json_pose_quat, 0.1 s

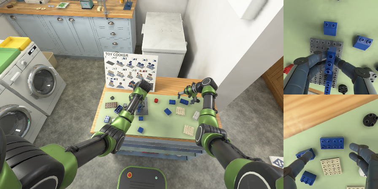R 652 -277 70, 5 4 -100, -27 -96 -6, 82, tips 0 -50 145, 12 49 146, -12 49 147. L 553 69 64, -5 -16 -99, -14 98 -15, 0, tips 0 9 143, 12 -8 145, -12 -8 145. Base. Camera 107 5 902, 56 5 -83, 9 -100 0
{"right": {"position": [0.652, -0.277, 0.070], "rotation": [0.025, -0.990, 0.137, -0.021], "gripper": 0.082, "thumb": [0.000, -0.050, 0.145], "index": [0.012, 0.049, 0.146], "middle": [-0.012, 0.049, 0.147]}, "left": {"position": [0.553, 0.069, 0.064], "rotation": [0.030, 0.066, -0.994, 0.077], "gripper": 0.000, "thumb": [0.000, 0.009, 0.143], "index": [0.012, -0.008, 0.145], "middle": [-0.012, -0.008, 0.145]}, "base": [0.000, 0.000, 0.000]}

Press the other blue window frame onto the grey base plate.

{"right": {"position": [0.665, -0.283, 0.061], "rotation": [0.001, -0.987, 0.159, -0.004]}, "left": {"position": [0.555, 0.072, 0.058], "rotation": [0.033, 0.092, -0.992, 0.077], "thumb": [0.000, 0.004, 0.141], "index": [0.012, -0.004, 0.144], "middle": [-0.012, -0.003, 0.143]}}
